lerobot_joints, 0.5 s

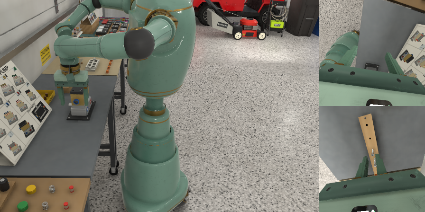R joints 97 50 -122 97 -110 72 -52, 455 -306 973, 0 0 -100, 98 -21 0, 21. L joints 106 67 -113 115 -118 92 -81, 398 328 1070, 0 0 -100, 98 -21 0, 77. Torso joints 439. Base. Camera 331 1276 1567, -24 -84 -49, -97 25 4
{"right_j1.pos": 97.3, "right_j2.pos": 50.5, "right_j3.pos": -122.0, "right_j4.pos": 96.6, "right_j5.pos": -110.2, "right_j6.pos": 71.8, "right_j7.pos": -52.4, "right_grip.pos": 19, "left_j1.pos": 105.9, "left_j2.pos": 66.5, "left_j3.pos": -113.4, "left_j4.pos": 115.4, "left_j5.pos": -117.9, "left_j6.pos": 92.2, "left_j7.pos": -81.5, "left_grip.pos": 70, "t1.pos": 439.0, "forward.pos": 0.0, "left.pos": 0.0, "turn_left.pos": 0.0}

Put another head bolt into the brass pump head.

{"right_j1.pos": 95.4, "right_j2.pos": 50.1, "right_j3.pos": -122.0, "right_j4.pos": 95.1, "right_j5.pos": -110.6, "right_j6.pos": 70.1, "right_j7.pos": -52.2, "right_grip.pos": 19, "left_j1.pos": 105.9, "left_j2.pos": 66.5, "left_j3.pos": -113.4, "left_j4.pos": 115.4, "left_j5.pos": -117.9, "left_j6.pos": 92.2, "left_j7.pos": -81.5, "left_grip.pos": 70, "t1.pos": 439.1, "forward.pos": 0.0, "left.pos": -0.1, "turn_left.pos": 0.0}
